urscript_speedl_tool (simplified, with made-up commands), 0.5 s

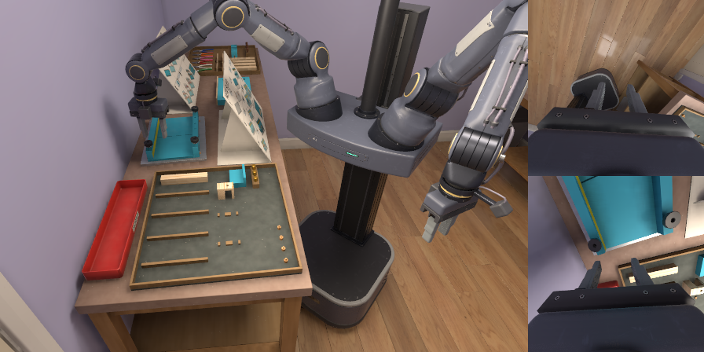R -363 586 967, 0 100 0, 100 0 -7, 55. L 389 572 518, 0 100 0, -90 0 -44, 39. Base. Camera 713, 0 62 78, 100 0 0

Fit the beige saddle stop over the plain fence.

right: speedl(in_tool([-0.128, 0.206, 0.023, 0.00, -0.01, -0.14]), a=5)
right: rq_move(106)
left: speedl(in_tool([0.001, 0.000, 0.001, 0.00, 0.00, 0.00]), a=5)
left: rq_move(164)
set_base([0.000, 0.000, 0.000])
